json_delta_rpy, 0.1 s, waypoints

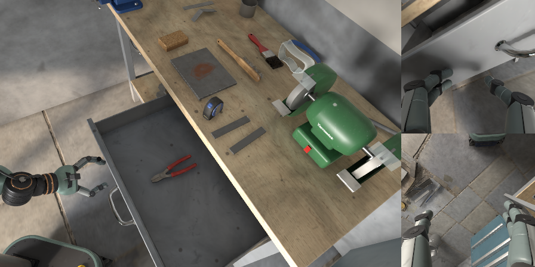R 655 -239 205, 0 0 -100, 0 100 0, 126, tips 0 -75 146, 12 74 147, -12 74 147. L 249 404 38, 58 60 -56, 43 -80 -42, 58, tips 0 39 145, 12 -35 146, -12 -38 146. Camera 581 130 870, -5 53 -84, 97 23 9

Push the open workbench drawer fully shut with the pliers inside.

{"right": {"position": {"x": 0.9, "y": 0.8, "z": -0.2}}, "left": {"position": {"x": 63.3, "y": 60.6, "z": -0.4}, "rotation": {"roll": -0.7, "pitch": 1.1, "yaw": -0.3}, "grip": 0.47, "thumb": {"thumb_x": 0.0, "thumb_y": -0.7, "thumb_z": -0.1}, "index": {"index_x": 0.0, "index_y": -4.3, "index_z": 2.0}, "middle": {"middle_x": 0.0, "middle_y": -0.3, "middle_z": 0.0}}}
